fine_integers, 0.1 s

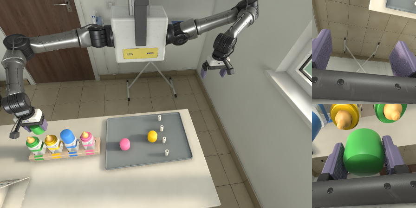R 472 -527 210, -1 2 -100, -1 -100 -1, 55. L 355 346 370, 0 0 -100, 0 -100 0, 94. Base. Camera 1008 -81 940, -64 14 -76, 15 99 5
47239,-52679,21029,-31266,119,87,5506,35522,34629,36976,31409,26,23,9400,0,0,0

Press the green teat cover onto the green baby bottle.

48659,-57077,20729,-31362,134,59,4518,35528,34639,36973,31415,24,14,9400,0,0,1
